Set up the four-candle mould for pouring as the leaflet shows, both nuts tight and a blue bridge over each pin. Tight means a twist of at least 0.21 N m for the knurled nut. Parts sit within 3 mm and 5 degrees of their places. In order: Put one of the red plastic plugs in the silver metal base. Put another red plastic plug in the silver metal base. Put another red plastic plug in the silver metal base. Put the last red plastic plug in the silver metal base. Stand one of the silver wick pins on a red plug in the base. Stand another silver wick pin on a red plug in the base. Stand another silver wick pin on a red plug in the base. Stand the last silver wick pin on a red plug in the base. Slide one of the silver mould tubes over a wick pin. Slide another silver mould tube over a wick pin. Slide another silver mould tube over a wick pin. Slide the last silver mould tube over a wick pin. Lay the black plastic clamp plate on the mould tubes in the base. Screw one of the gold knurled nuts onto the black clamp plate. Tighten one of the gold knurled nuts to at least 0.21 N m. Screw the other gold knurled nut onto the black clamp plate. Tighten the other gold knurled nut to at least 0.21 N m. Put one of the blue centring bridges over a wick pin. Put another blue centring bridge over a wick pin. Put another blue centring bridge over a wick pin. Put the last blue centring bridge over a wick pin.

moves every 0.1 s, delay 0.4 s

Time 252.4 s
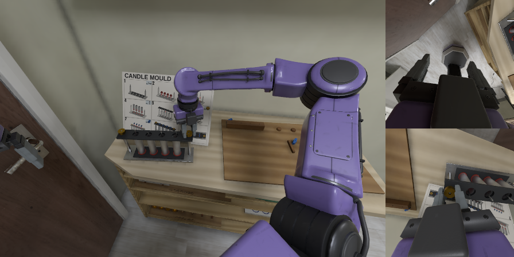C543 R497612360501600499403501476027e572541328 L398582299499600500583501556094e416513219 E466543

R499499500500572500500e486476486
R499499500500573499500
R499499500500573499500
R499499500500573499500e479474483
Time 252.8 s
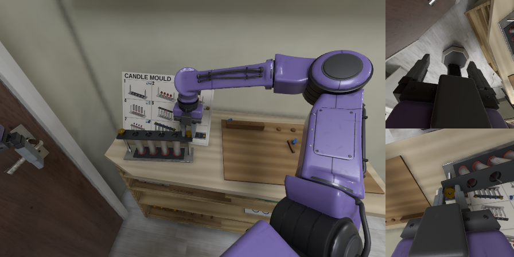C543 R496612360500600498406500535027e569536325 L398583299499600500583501556094e416513219 E466543

R499499500500573499500
R499499500500572500500
R499499500500572500500
R499499501500572500500e472478478
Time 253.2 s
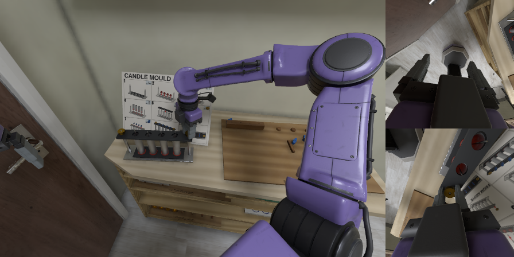C543 R496612360499600499459501591027e563527320 L398582299499600500583501556094e415513219 E466543

R500499501500573500500
R500499501500573500500
R500499501500573499500
R500498501500573499500e466487478
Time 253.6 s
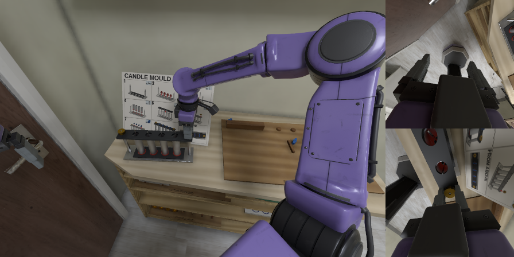C543 R496612360499600499536501593027e555520314 L398582299499600500583501556094e416513219 E466543

R500498501500572499500
R500498501501572499500
R500498501501572499500
R500498501501573499500
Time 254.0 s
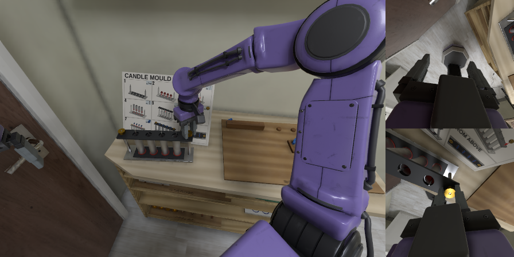C543 R496612360499600500592501539027e545514307 L398582299499600500583501556094e416513219 E466543

R500498501501573499500
R500498501500572499500
R500498501500572499500
R500498501500572499500e469505483
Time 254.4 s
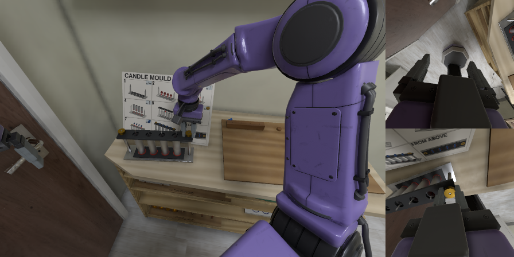C543 R496612360499600500593501462027e534512300 L398582299499600500583501556094e416513219 E466543

R501498501500572499500
R501498501500571499500
R501498501500563499500
R501498501501551499500
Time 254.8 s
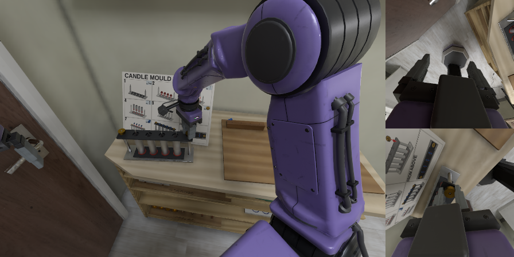C543 R496612360500600500538500407027e524513294 L398582299499600500583501556094e416513219 E466543

R501498501501533499500
R501498501501515499515
R501498501500495499510
R501500500500476499500
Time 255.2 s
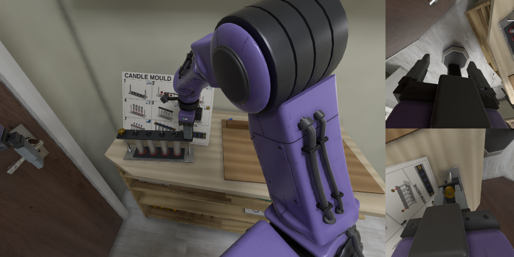C543 R497612360500600499465500406027e516515290 L398582299499600500583501556094e416513219 E466543

R500501499500457500500
R500501499500443500500
R500500499500434500500
R500500499500429500500
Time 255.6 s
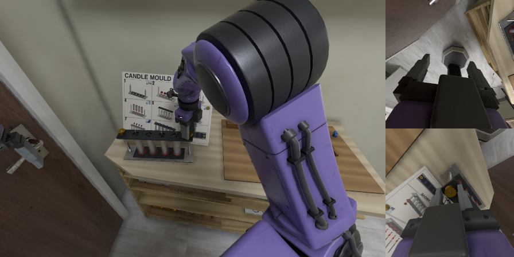C543 R497612361501600500451500413037e515515289 L398582299499600500583501556094e416513219 E466543

R500500499500428500500
R500499500500427500500
R500499500500428500500
R500499500500428500500e537500521
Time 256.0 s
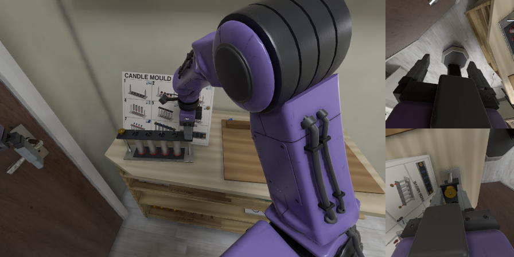C543 R497612360501600501509501400037e522513293 L398582299499600500583501556094e416513219 E466543

R500499501500428500500
R500500501500427500500
R500500501500427500500
R500500500499428500500
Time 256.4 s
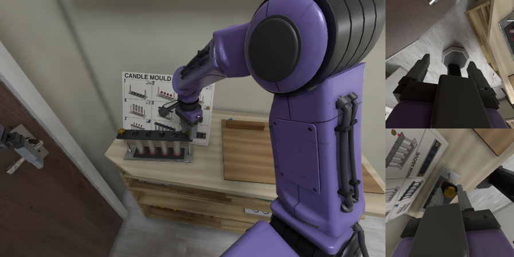C543 R496612360500600501577500436037e532512298 L398582299499600500583501556094e416513219 E466543

R500500500500428500500
R500500500500428500500
R500500500500428501500e535517524
R500500500500428500500
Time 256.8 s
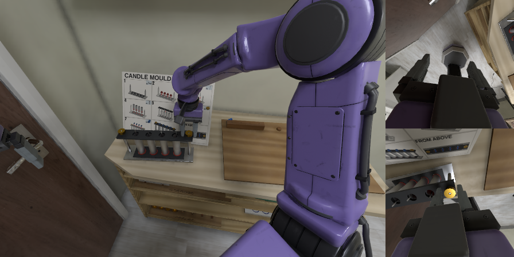C543 R496612360499600501599500511037e544514305 L398582299499600500583501556094e416513219 E466543

R500500500500428500500
R500500500500428500500e529524522
R499499500500428500500
R500500500500428500500
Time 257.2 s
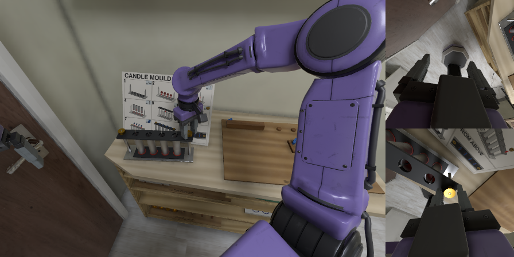C543 R496612360499600500562501578037e554519313 L398582299499600500583501556094e416513219 E466543

R500500500500428500500
R500500500500428501500e521528518
R500500500500427501500
R500500500500427501500
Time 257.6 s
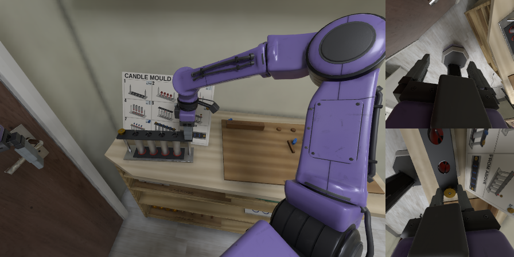C543 R496612360499600499488501599037e563526319 L398583299499600500583501556094e416513219 E466543

R500500500500428500500
R500500500500430500500
R500500500500438500500e510522510
R500500500500449501500
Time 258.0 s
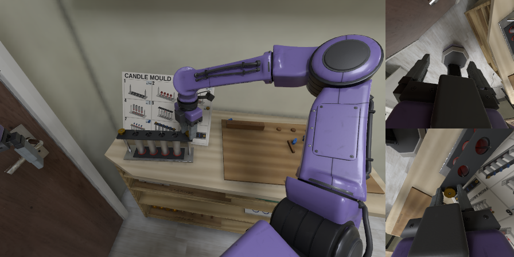C543 R496612360500600498421501561037e569535325 L398582299499600500583501556094e416513219 E466543

R501500500500467501500
R501500500500482500500
hold
hold
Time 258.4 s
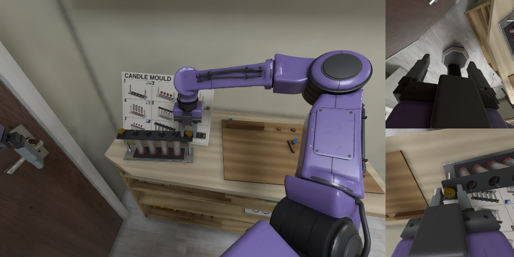C543 R496612360501600499400501492037e572541328 L398582299499600500583501556094e416513219 E466543

R499500500
hold
R500500500500502500464
R500500500500513500500
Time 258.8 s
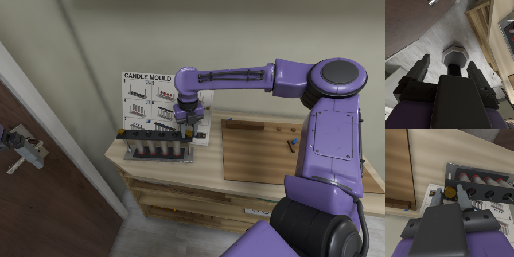C543 R497612360501600499405501470037e572543328 L398582299499600500583501556094e416513219 E466543

R500500500500526500500
R500500499500543500500
R500499499500557500500
R500499499500566500500e491479490
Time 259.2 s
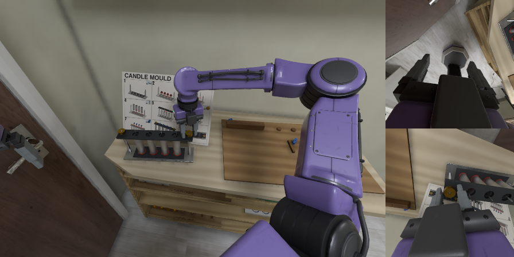C543 R497612360501600499404501471028e572542328 L398582299499600500583501556094e416513219 E466543

R500499500500571500500
R500499500500572500500
R500499500500573500500e484475486
R500499500500573499500
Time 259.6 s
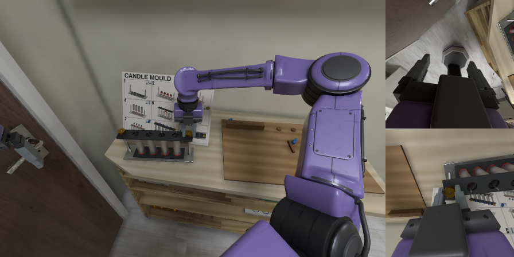C543 R496612360500600498401501517027e570537326 L398582299499600500583501556094e416513219 E466543

R500499500500573499500
R499499500500572499500e477475481
R499499500500572499500
R499499500500572499500
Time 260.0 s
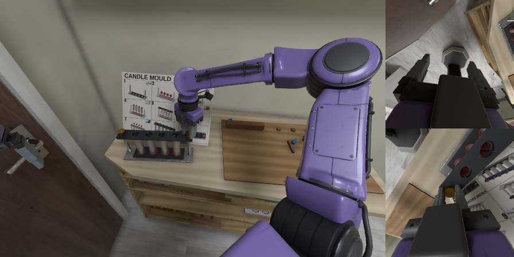C543 R496612360499600498442501582027e566530322 L398583299499600500583501556094e416513219 E466543

R499499501500573500500
R499499501500573500500e470480479
R499499501500573500500
R499499501500573500500
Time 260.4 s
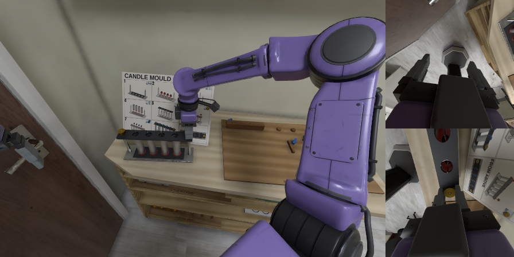C543 R496612360499600499517501599027e558522315 L398582299499600500583501556094e416513219 E466543

R499499501500572499500
R499499501500572499500
R499498501500572499500e466492478
R499498502501573499500
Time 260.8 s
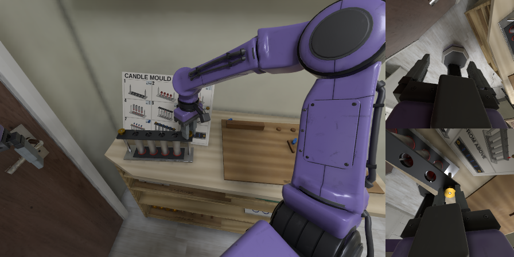C543 R496612360499600500582501557027e548516309 L398582299499600500583501556094e416513219 E466543

R500498502501573499500
R500499502501573499500
R500499501500572499500
R500499501500572499500
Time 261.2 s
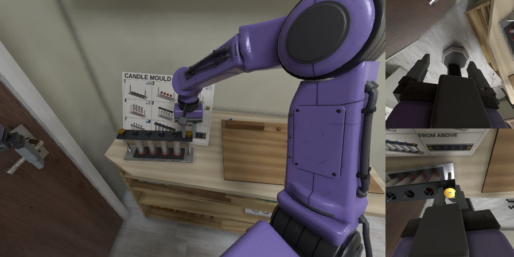C543 R496612360499600500598501481027e537513302 L398583299499600500583501556094e416513219 E466543

R500499501500572499500
R501499501500572499500
R501499500500571499500
R500499500500562499500
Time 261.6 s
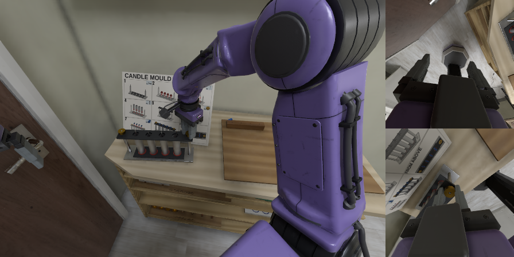C543 R496612360500600500555500417027e526512296 L398582299499600500583501556094e416513219 E466543

R500499500500551499500
R500499500500533499500
R500499500500516499514
R500499500500495499509
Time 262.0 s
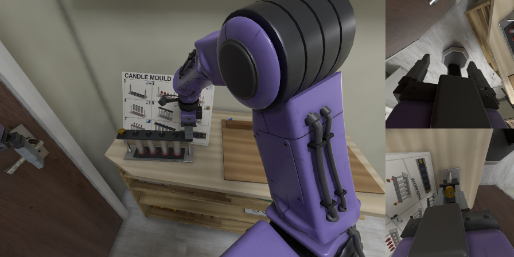C543 R497612360500600500480500402027e517515290 L398582299499600500583501556094e416513219 E466543

R501499500500477500500
R501500499500458500500
R501501499500444500500
R501500499500435500500
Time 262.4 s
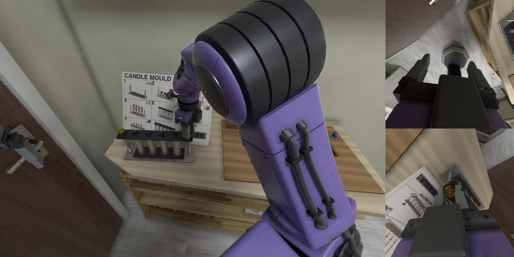C543 R497612360501600500447500415041e514516289 L398582299499600500583501556094e416513219 E466543

R500500500500431501500e532492516
R500500500500429501500
R500500500500429501500
R500500500500429500500
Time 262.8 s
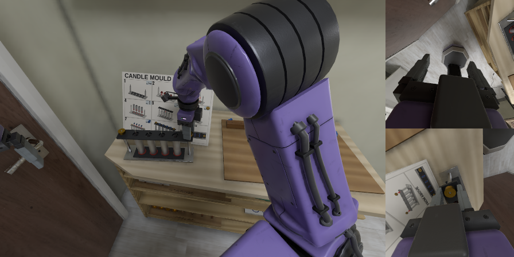C543 R497612360501600500489500401036e519514292 L398582299499600500583501556094e416513219 E466543

R500499500501429500500
R500499501501429500500e536502520
R500499500500429500500
R500500500500429500500
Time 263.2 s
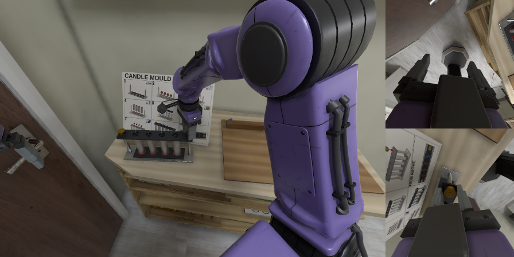C543 R497612360500600500561500421036e530512297 L398583299499600500583501556094e416513219 E466543

R500500501500429500500
R500500501500430501500
R500500500500430500500
R500499500500429500500e534517523
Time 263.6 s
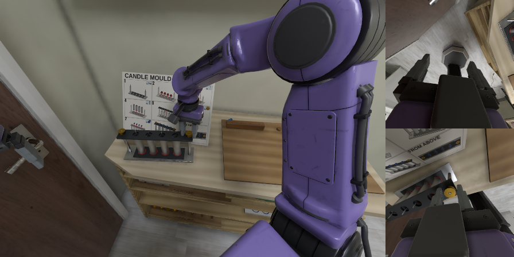C543 R496612360500600501599500487036e541513304 L398583299499600500583501556094e416513219 E466543

R500499500500429500500
R500499500500429500500
R500500500500430500500
R500500500500430500500e527524521
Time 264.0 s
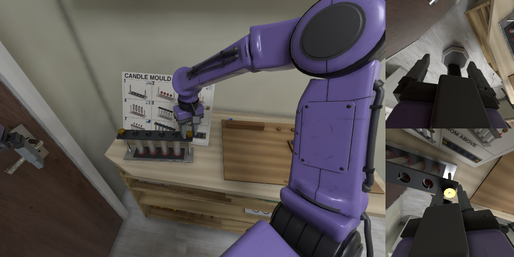C543 R496612360499600500580501560036e551517310 L398582299499600500583501556094e416513219 E466543

R500500500500429501500
R500500500500429501500
R500500500500431500500
R500500500500439500500
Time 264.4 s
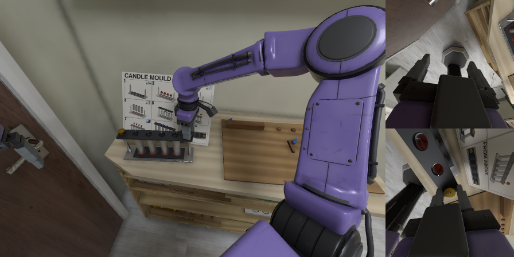C543 R496612360499600499515501599036e560523317 L398582299499600500583501556094e416513219 E466543

R500500500500450500500e512519511
R500499500500468500500
R500499500500483500500
hold
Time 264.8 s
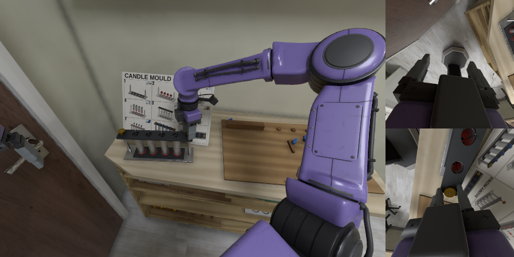C543 R496612359500600498442501582036e566531322 L398582299499600500583501556094e416513219 E466543

hold
hold
hold
R500500500500512500483
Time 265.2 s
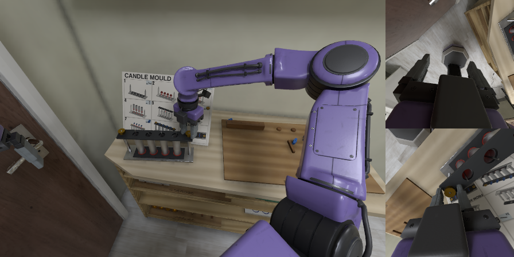C543 R496612360500600498417501556036e569534324 L398582299499600500583501556094e416513219 E466543

R500500500500525500500
R500500500500543500500
R500500500500558500500e487480488
R500501500501567500500
